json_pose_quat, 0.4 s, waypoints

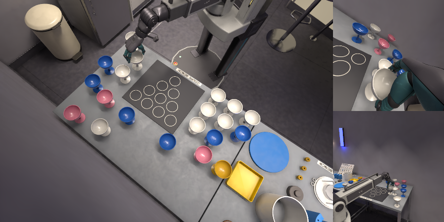R 727 103 154, 0 0 -100, 100 5 0, 82, tips 15 0 122, 24 97 121, 6 96 123, -8 29 70, -16 30 61. Base. Camera 940 718 981, -22 -27 -94, -85 52 5
{"arm": {"position": [0.727, 0.103, 0.154], "rotation": [0.000, 0.689, 0.725, 0.002], "gripper": 0.082, "thumb": [0.015, 0.000, 0.122], "index": [0.024, 0.097, 0.121], "middle": [0.006, 0.096, 0.123], "ring": [-0.008, 0.029, 0.070], "little": [-0.016, 0.030, 0.061]}, "base": [0.000, 0.000, 0.000]}

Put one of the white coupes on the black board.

{"arm": {"position": [0.734, 0.198, 0.163], "rotation": [-0.002, 0.639, 0.769, 0.009], "gripper": 0.067, "thumb": [0.015, 0.009, 0.123], "index": [0.023, 0.094, 0.122], "middle": [0.006, 0.090, 0.123], "ring": [-0.008, 0.028, 0.065], "little": [-0.016, 0.030, 0.059]}}
